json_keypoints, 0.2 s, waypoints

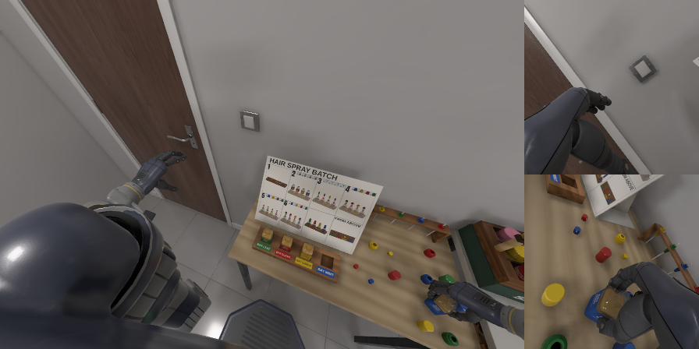R 387 -466 51, 0 0 -100, 66 75 0, 37, tips 16 21 124, 24 73 125, 6 73 125, -10 40 64, -21 39 57. L 365 451 293, 71 1 -71, -71 -1 -71, 96, tips 15 12 123, 21 -106 124, 4 -106 125, -13 -107 122, -28 -104 102. Base. Camera 105 30 732, 62 26 -74, 39 -92 0
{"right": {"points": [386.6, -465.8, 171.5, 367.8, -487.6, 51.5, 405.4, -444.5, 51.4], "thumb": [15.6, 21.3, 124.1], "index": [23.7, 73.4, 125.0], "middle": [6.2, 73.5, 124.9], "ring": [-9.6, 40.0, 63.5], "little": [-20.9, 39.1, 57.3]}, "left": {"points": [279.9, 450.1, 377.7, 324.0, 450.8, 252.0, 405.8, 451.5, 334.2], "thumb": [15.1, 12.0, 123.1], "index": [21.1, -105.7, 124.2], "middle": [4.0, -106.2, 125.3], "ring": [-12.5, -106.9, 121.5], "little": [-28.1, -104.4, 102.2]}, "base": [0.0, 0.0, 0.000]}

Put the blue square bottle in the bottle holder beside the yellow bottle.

{"right": {"points": [387.0, -465.6, 172.1, 373.2, -481.7, 52.1, 400.9, -449.9, 52.1], "thumb": [16.5, 42.1, 119.1], "index": [22.6, 61.4, 123.0], "middle": [5.7, 62.4, 121.9], "ring": [-9.7, 40.0, 60.5], "little": [-20.2, 40.1, 54.8]}, "left": {"points": [280.1, 450.2, 377.7, 324.2, 450.8, 251.9, 406.0, 451.6, 334.1]}, "base": [-0.1, -0.1, 0.000]}
